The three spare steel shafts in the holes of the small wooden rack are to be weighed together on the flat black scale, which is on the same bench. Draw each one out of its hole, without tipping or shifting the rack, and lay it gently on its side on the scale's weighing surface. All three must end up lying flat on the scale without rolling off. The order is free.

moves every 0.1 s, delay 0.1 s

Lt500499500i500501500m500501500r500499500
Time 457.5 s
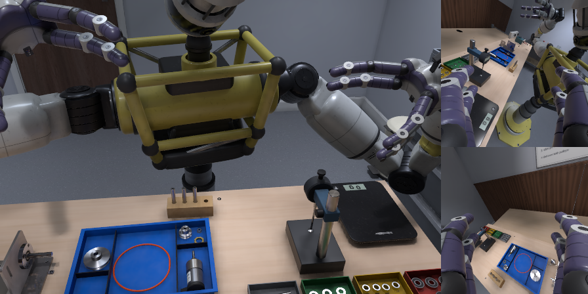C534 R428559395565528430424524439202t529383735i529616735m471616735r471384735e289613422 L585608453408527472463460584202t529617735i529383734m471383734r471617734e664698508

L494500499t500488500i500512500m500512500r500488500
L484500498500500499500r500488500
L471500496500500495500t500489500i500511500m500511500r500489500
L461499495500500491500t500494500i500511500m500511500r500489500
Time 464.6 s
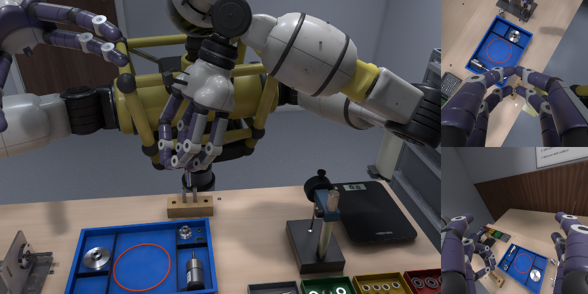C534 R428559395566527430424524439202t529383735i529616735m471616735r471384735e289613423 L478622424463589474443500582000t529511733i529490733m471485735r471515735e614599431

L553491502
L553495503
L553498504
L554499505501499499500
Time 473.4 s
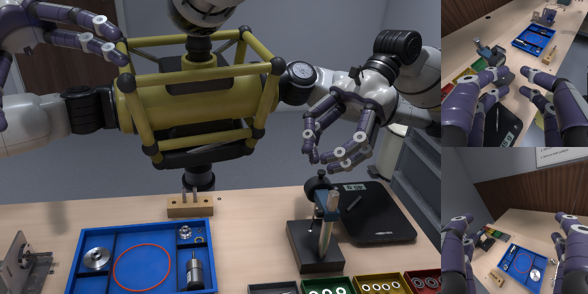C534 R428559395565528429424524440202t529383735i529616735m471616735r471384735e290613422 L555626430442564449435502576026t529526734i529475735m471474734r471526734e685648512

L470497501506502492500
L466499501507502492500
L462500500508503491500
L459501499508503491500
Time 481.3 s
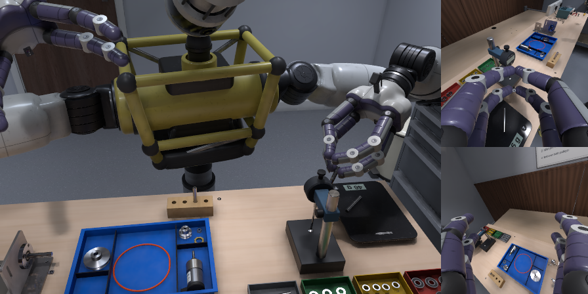C534 R428559395565527430424524439202t529383735i529616735m471616735r471384735e289613423 L569627427436550441433502574000t529511734i529490734m471484735r471514735e690633563

L514506500497499504500e487441556
L514504499497498503500
L515504499497498503500
L515505499497498503500
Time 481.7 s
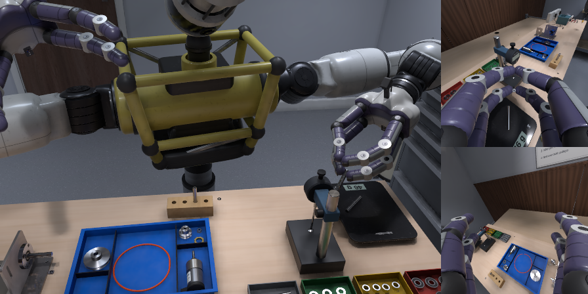C534 R428559395565528429424524439202t529383735i529616735m471616735r471384735e289613423 L574629427434544438432501573000t529511734i529490734m471484735r471514735e685613581

L516505499496498504500
L519509499496498505500
L526514500495498506500
L528515500494497507500
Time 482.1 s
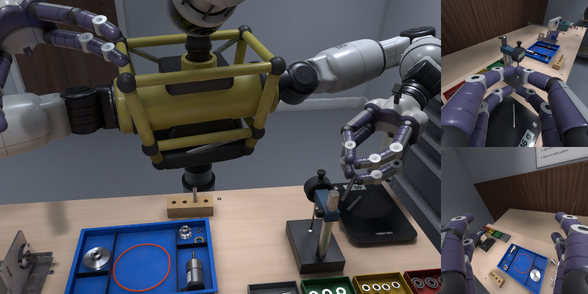C534 R428559395565528430424524439202t529383735i529616735m471616735r471384735e289613423 L582632426433535435431501572000t529511734i529490734m471484735r471514735e680609592

L529518500494497507500
L528522501495498506500
L524524501496498504500
L517521501e498513508
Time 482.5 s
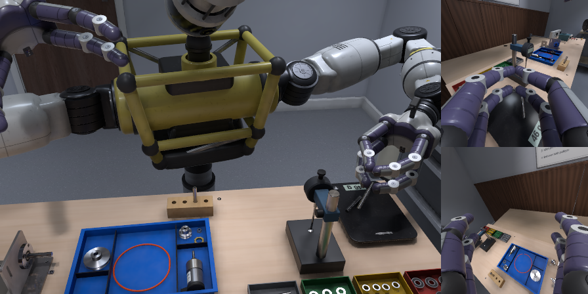C534 R428559395566527430425525439202t529383735i529616735m471616735r471384735e289613423 L594640426432522430428500570000t529511734i529490734m471484735r471514735e678615600

L508515501
L502506500501500499500
L500502500
hold
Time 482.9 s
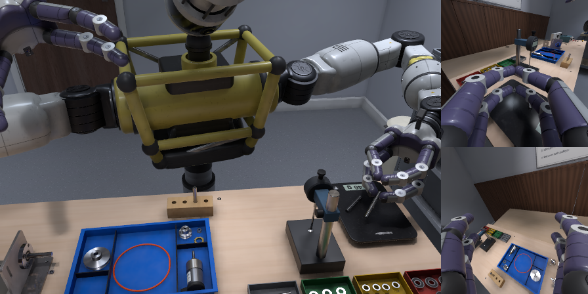C534 R428559395565528430424524439202t529383735i529616735m471616735r471384735e289613423 L597644426432520429428500569000t529511734i529490734m471484735r471514735e678617601

hold
hold
L500502500
L502506503e499506505
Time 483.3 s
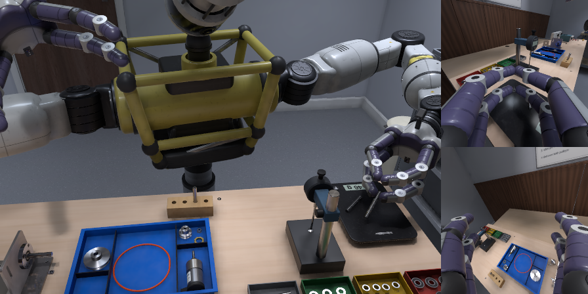C534 R428559395565528430424524439202t529383735i529616735m471616735r471384735e289613423 L597645426432521429428500569000t529511734i529490734m471484735r471514735e678617601

L505511505e498510508
L506513506e497511508
L506514506e497511509
L506514506e497512509
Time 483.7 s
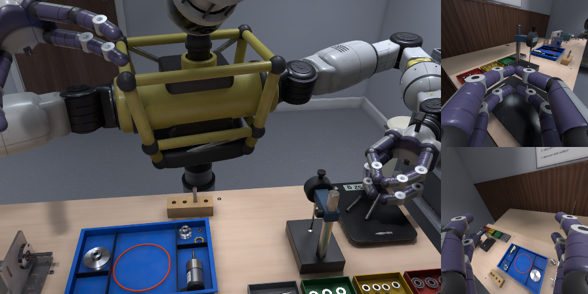C534 R428560395565528430424524439202t529383735i529616735m471616735r471384735e289613423 L599649428432521429428500569000t529511734i529490734m471484735r471514735e676622604

L505512505e498511507
L503512504e498509504
Re504500497 L501511502e500507502
L501506501t500498499i500503498m500507497r500493497e500505502
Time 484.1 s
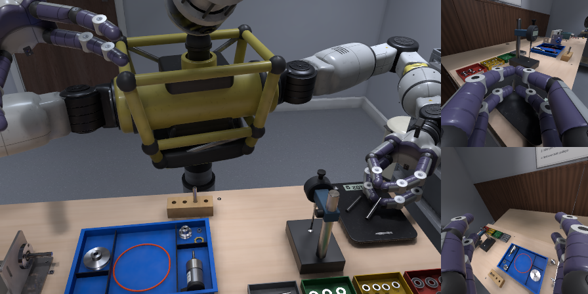C534 R428560395565528430424524439202t529383735i529616735m471616735r471384735e290613422 L601655430432521429428500569000t529511734i529490734m471485734r471514735e675626606

Re500498502 L501501501t500505500i500495500m500500499r500500498e501503501
Lt500509501i500490501m500495500r500506500
Lt500509501i500490501m500495500r500506500
Li500493501m500495500r500506500
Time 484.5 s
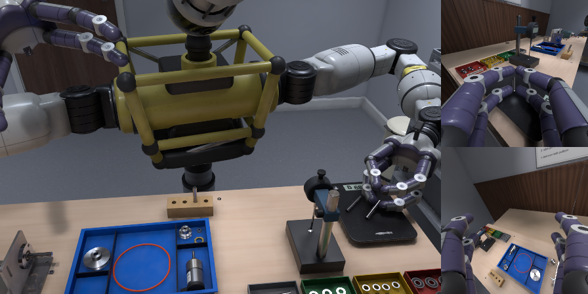C534 R428560395565528430424524439202t529383735i529616735m471616735r471384735e289613422 L601656430432521429428500569008t529518734i529484734m471482734r471517734e675627606

Lr500503500
Lm500499500r500501500
hold
L500495500m500501500r500499500
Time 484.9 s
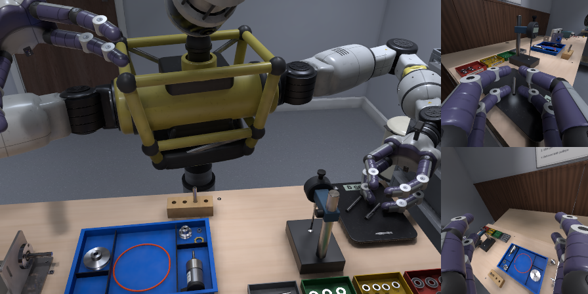C534 R428559395565528430424524439202t529383735i529616735m471616735r471384735e289613422 L601656431432521429428500569016t529521735i529479734m471478734r471522735e675627606

L500487500
L496477500501500499500t500505500i500495500m500496500r500504500
L488468499502500498500
L478465499504501496500
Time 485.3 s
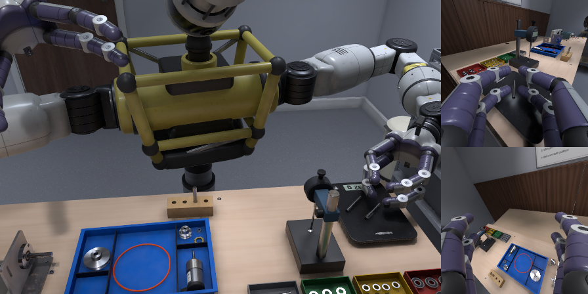C534 R428559395565528430424524439202t529383735i529616735m471616735r471384735e289613422 L600649431433523430428500569021t529523735i529477734m471477734r471523734e676625606

L468466499506502492500r500502500
L461469499508503490500
L458475499509503490500
L459479500509504490500
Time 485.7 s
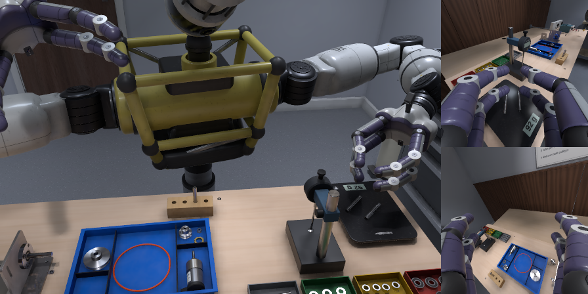C534 R428559395565528429424524440202t529383735i529616735m471616735r471384735e289613422 L586636430435539435430501571026t529526735i529474734m471475734r471525735e681620593

L462483500507504491500
L466487499506503493500
L467490500506503494500
L467491500506503494500
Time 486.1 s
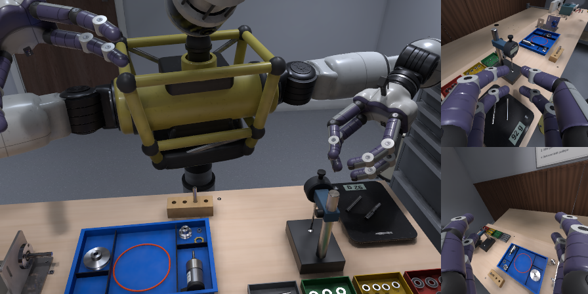C534 R428559395565528430424524439202t529383735i529616735m471616735r471384735e289613422 L571630431439554442432503574026t529526735i529474734m471475734r471526735e690625564

L467493499506503494500
L467494500507503493500
L467496500507503493500e495491420
L465497500507503492500e489483420
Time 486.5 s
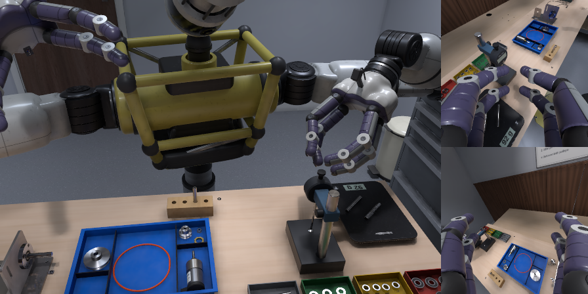C534 R428559395565528430424524440202t529383735i529616735m471616735r471384735e290613422 L558627431444566450435502576026t529526735i529474734m471475734r471526735e690625530

L465498500507504492500e485479423
L464499500507503492500
L463501499508503492500
L461501499508503491500
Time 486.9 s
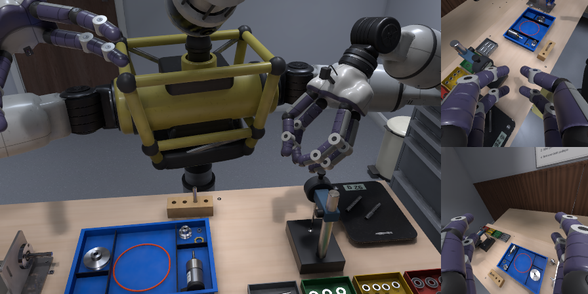C534 R428560395565528429424524440202t529383735i529616735m471616735r471384735e290613422 L543627432451577459438502578026t529526735i529474734m471475734r471526735e681615498

L459502498508503491500
L457504497507503492500e458466440
L456504497507503492500e456467445
L452505497505502494500
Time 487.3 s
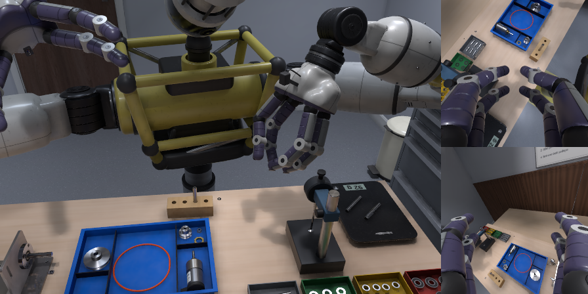C534 R428559395565528429424524440202t529383735i529616735m471616735r471384735e290612422 L526629431461587471441500581026t529526735i529474734m471475734r471526735e663601470

L448506497502501497500
L447508497
L446508496
L449508495e461489472
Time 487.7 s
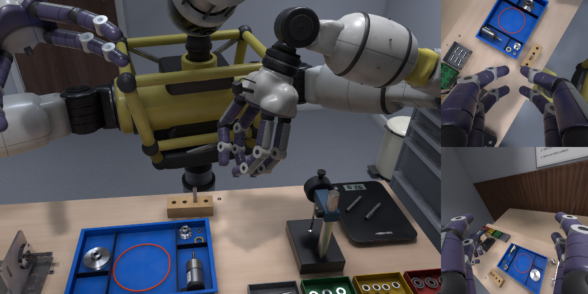C534 R428560395565528429424524440202t529383735i529616735m471616735r471384735e290613422 L504632430466591476442500581026t529526735i529474734m471475734r471526735e642592451

L450509496e462490475
L455509497
L462509497
L472509498
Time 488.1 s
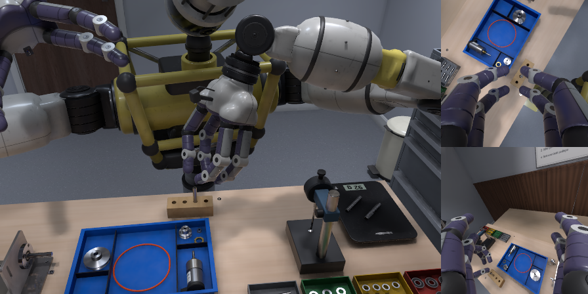C534 R428559395565528429424524440202t529383735i529616735m471616735r471384735e290613422 L483636428466591476442500581026t529526735i529474734m471475734r471526735e624588440

L481508499
L491506500
hold
L501500500
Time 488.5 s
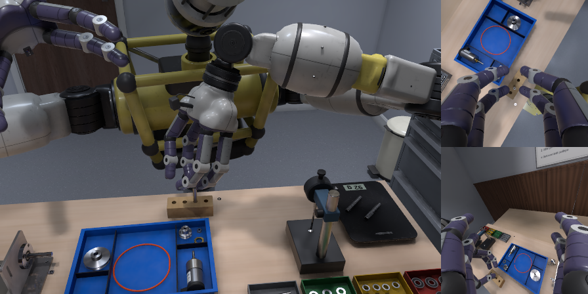C534 R428559395565528430424524439202t529383735i529616735m471616735r471384735e289613422 L476639428465590475442501581026t529526735i529474734m471475734r471526735e620588438

hold
hold
hold
hold
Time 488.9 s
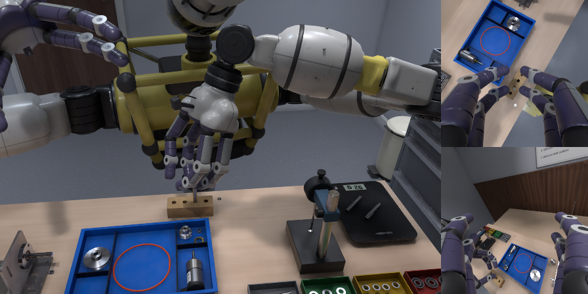C534 R428559395565528430424524439202t529383735i529616735m471616735r471384735e289613423 L476639428464590475442500582026t529526735i529474734m471475734r471526735e621589438

hold
L500506500
L500512500
L500516500t500497499i500504499m500504499r500495499
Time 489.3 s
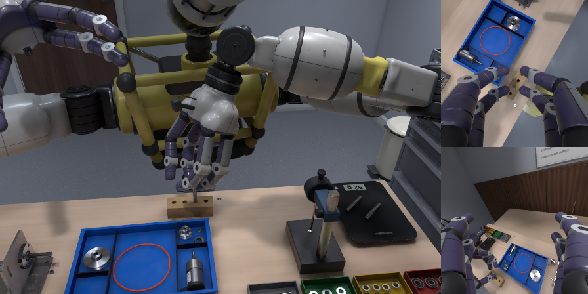C534 R428559395565528430424524439202t529383735i529616735m471616735r471384735e289613423 L476642428464590475442500582026t529526735i529474734m471475734r471526735e621590438

L500516500t500496500i500503500m500503500r500497500
L500513501t500497499i500504499m500503499r500496499
L500508500t500499501i500501501m500501501r500499501
Lt500498499i500503499m500503499r500496499
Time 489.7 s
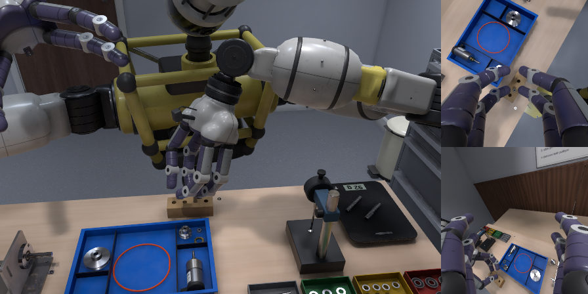C534 R428559395565528430424524439202t529383735i529616735m471616735r471384735e289613423 L476647428464590475442500582019t529522734i529478734m471478734r471522734e622593437

Lt500501500i500499500m500499500r500501500
L500500500t500497499i500504499m500504499r500496499
Lt500497501i500503501m500503501r500497501
Lm500503501
Lt500497501i500503501m500503501r500496501
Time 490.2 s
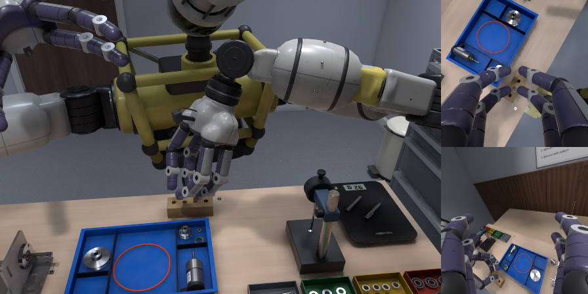C534 R428559395565528430424524439202t529383735i529616735m471616735r471384735e289613423 L476647428464590475442500582013t529520734i529481734m471481734r471519734e622593437

Lt500495500i500505500m500505500r500495500
Lt500495500i500505500m500505500r500494500
Lt500495500i500506500m500501500r500499500
Lt500495500i500505500
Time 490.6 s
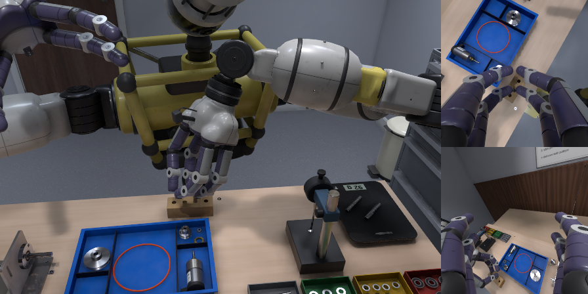C534 R428559395565528430424524439202t529383735i529616735m471616735r471384735e289613423 L476647428464590475442500582003t529514735i529486735m471483735r471516736e622593437

Lt500499499i500501499m500504498r500496498
Lt500498498i500504497m500508497r500491497
Lt500496497i500508496m500512496r500487495
Lt500494498i500509496m500513495r500486495
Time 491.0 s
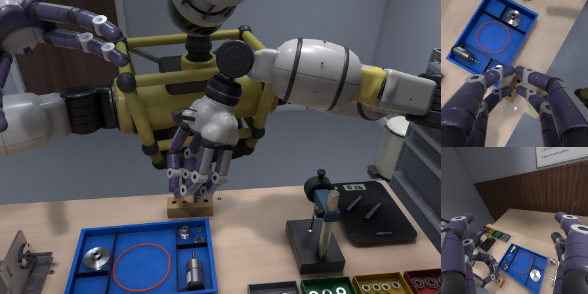C534 R428559395565528430424524439202t529383735i529616735m471616735r471384735e289613423 L476647428464590475442500582000t529512734i529489734m471483735r471515735e622593437

Lm500513495
L500499500t500495498i500508497
L500493500
L500486500
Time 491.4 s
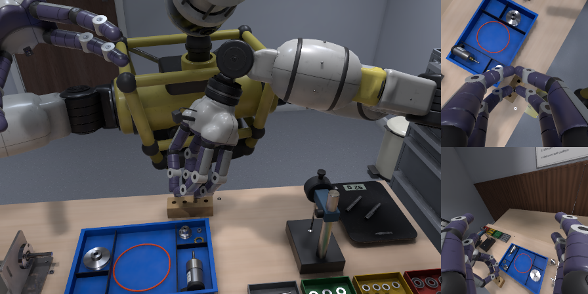C534 R428559395565528430424524439202t529383735i529616735m471616735r471384735e289613423 L476647428464590475442500582000t529511734i529490733m471484735r471514735e622593437

L500478500
L503474500500500500500e501485506
L514475501e513487512
L529478502e526496517
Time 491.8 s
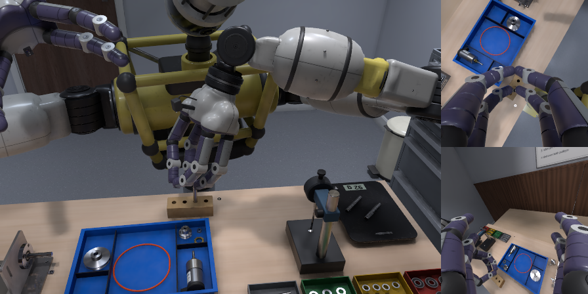C534 R428559395565528430424524439202t529383735i529616735m471616735r471384735e289613423 L477637428464590475442500582000t529511733i529490733m471484735r471514735e623587440

L542486504e537507521
L550494504e546514526
L554499504e548517530
L554500505e544516532
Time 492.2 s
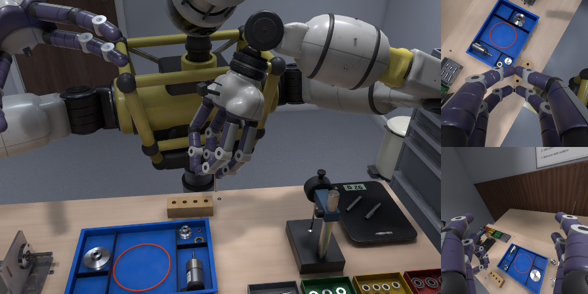C534 R428559395566527430425525439202t529383735i529616735m471616735r471384735e289613423 L496632429463589474442500582000t529511733i529490733m471484735r471514735e643593451

L553500504e543517534
L554500504501500499500e542519537
L553500503499499501500e545522544
L551501503496498504500
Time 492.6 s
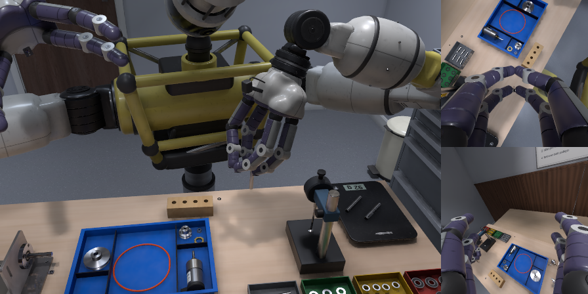C534 R428559395566527430425525439202t529383735i529616735m471616735r471384735e289613423 L519631431461588473443500582000t529511733i529490733m471484735r471514735e663602469

L546501503494497506500
L541501502494497507500
L539501501494497507500
L539502500494498507500
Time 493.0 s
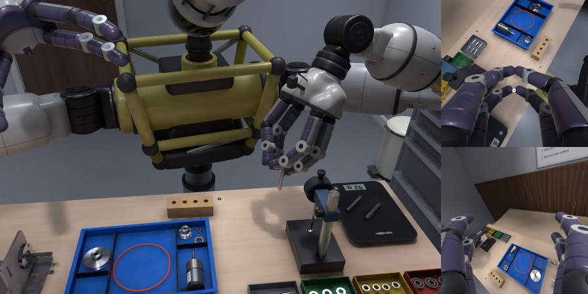C534 R428559395566527430425525439202t529383735i529616735m471616735r471384735e289613423 L537631432453580463440501580000t529511733i529490733m471484735r471514735e680616495

L537502499493498508500e526525573
L536503499493497508500e521521577
L536502499493497508500e515518578
L535502497493497508500e509512578
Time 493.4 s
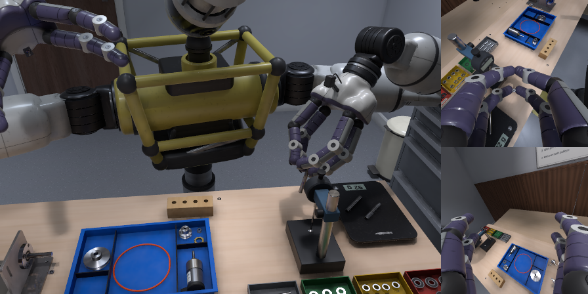C534 R428559395566527430425525439202t529383735i529616735m471616735r471384735e289613423 L553631431445570454437502578000t529511733i529490733m471484735r471514735e690626528

L534504497494498508500e504505578
L534506497494498508500
L535505496493497508500
L535505496492497508500
